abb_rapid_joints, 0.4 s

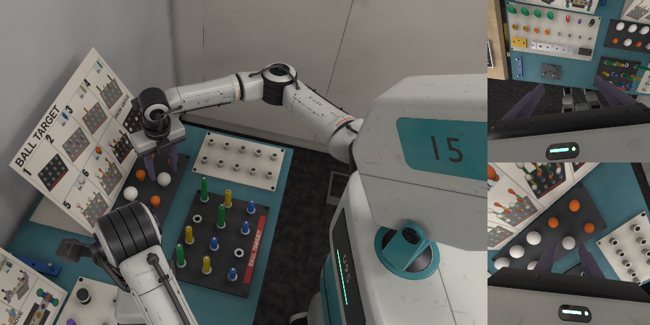R joints 74 60 -75 79 -98 90 -101, 509 -429 923, 0 0 -100, -88 -48 0, 52. L joints 121 14 -90 70 116 -107 60, 470 59 1216, 0 0 -100, 0 -100 0, 128. Torso joints 399. Camera 374 313 1949, -7 -60 -80, -100 4 6
T_ROB_R: MoveAbsJ [74.4,60.1,-74.6,78.7,-98.0,90.1,-101.3], vmax, fine, tool0;
T_ROB_R: g_MoveTo 51.8;
T_ROB_L: MoveAbsJ [120.7,14.1,-89.7,70.3,116.2,-106.7,60.3], vmax, fine, tool0;
T_ROB_L: g_MoveTo 128.0;
Set_torso [399.4];

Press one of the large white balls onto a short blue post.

T_ROB_R: MoveAbsJ [71.0,59.5,-75.5,77.6,-99.0,85.9,-101.7], vmax, fine, tool0;
